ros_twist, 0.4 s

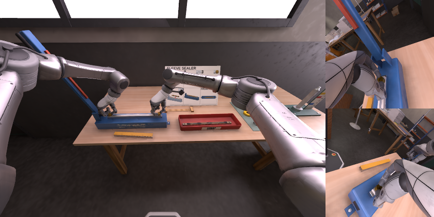R 636 25 89, 0 -1 -100, -46 89 -1, 3, tips 17 37 122, 19 64 123, 7 47 71, -11 44 63. L 624 324 90, 0 -1 -100, 46 -89 0, 4, tips 17 -35 121, 19 -64 123, 7 -47 72, -11 -44 63. Base. Head 0 40. Camera 143 1 549, 76 0 -65, 0 -100 0

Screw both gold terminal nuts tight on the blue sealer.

right_twist: {linear: {x: -0.002, y: -0.002, z: 0.002}, angular: {x: -0.01, y: 0.00, z: -0.71}}
right_gripper: {position: 0.000}
right_thumb: {thumb_x: -0.002, thumb_y: 0.000, thumb_z: 0.000}
right_index: {index_x: 0.000, index_y: 0.000, index_z: 0.000}
right_middle: {middle_x: 0.000, middle_y: 0.003, middle_z: -0.007}
right_ring: {ring_x: 0.000, ring_y: 0.002, ring_z: -0.005}
left_twist: {linear: {x: -0.002, y: 0.000, z: -0.002}, angular: {x: 0.01, y: -0.01, z: -0.71}}
left_gripper: {position: 0.000}
left_thumb: {thumb_x: 0.000, thumb_y: -0.019, thumb_z: -0.010}
left_index: {index_x: 0.002, index_y: 0.017, index_z: -0.012}
left_middle: {middle_x: 0.000, middle_y: -0.003, middle_z: -0.004}
left_ring: {ring_x: 0.000, ring_y: -0.006, ring_z: -0.006}
cmd_vel: {linear: {x: 0.000, y: 0.000}, angular: {z: 0.000}}
head: {pan: 0.00, tilt: 0.00}
